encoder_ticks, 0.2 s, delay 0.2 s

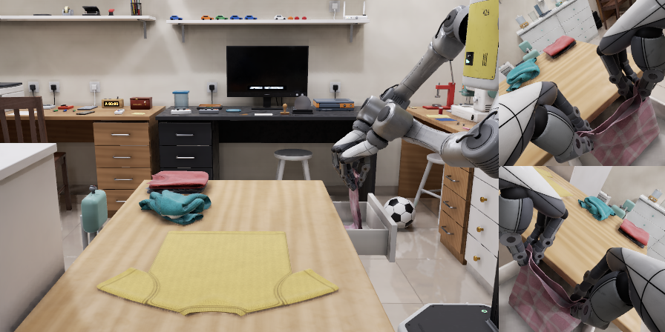R joints 25 37 -68 120 7 -71 71, 479 -59 819, -7 13 -99, 97 24 -4, 0, tips 16 38 134, 25 52 135, 6 51 135, -11 52 132. L joints 26 36 -69 120 6 -72 73, 479 50 821, -7 -13 -99, -97 24 4, 0, tips 16 -37 135, 25 -51 135, 6 -50 136, -11 -51 131. Torso joints 804. Base. Camera 763 1482 1222, 2 -97 -24, -100 -2 0
2333,2467,1274,3411,2122,1242,2860,0,16,38,134,25,52,135,6,51,135,-11,52,132,2343,2456,1264,3409,2118,1229,2874,0,16,-37,135,25,-51,135,6,-50,136,-11,-51,131,804,0,0,2048

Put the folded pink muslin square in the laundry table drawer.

2298,2460,1253,3405,2099,1243,2866,0,16,43,133,23,47,133,7,49,134,-11,52,132,2316,2453,1234,3402,2098,1238,2886,0,18,-45,132,24,-47,133,6,-48,134,-11,-52,131,804,0,0,2048
